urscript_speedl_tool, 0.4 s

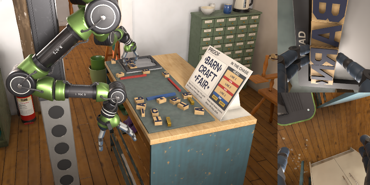R -95 780 1035, 27 96 5, 95 -27 17, 126, tips 0 -75 146, 12 74 147, -12 74 147. L -66 827 2042, -1 100 0, 95 1 31, 45, tips 0 31 145, 12 -31 146, -12 -31 146. Base. Camera 876, 0 47 89, 100 1 0

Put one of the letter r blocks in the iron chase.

speedl(in_tool([0.000, 0.000, 0.000, 0.00, 0.00, 0.00]), a=5) # right
rq_move(0) # right
set_thumb([0.000, 0.000, 0.000]) # right
set_index([0.000, 0.000, 0.000]) # right
set_middle([0.000, 0.000, 0.000]) # right
speedl(in_tool([0.003, 0.001, -0.005, 0.00, 0.00, 0.00]), a=5) # left
rq_move(151) # left
set_thumb([0.000, 0.036, 0.006]) # left
set_index([0.000, -0.034, 0.004]) # left
set_middle([0.000, -0.034, 0.004]) # left
set_base([0.000, 0.000, 0.000])
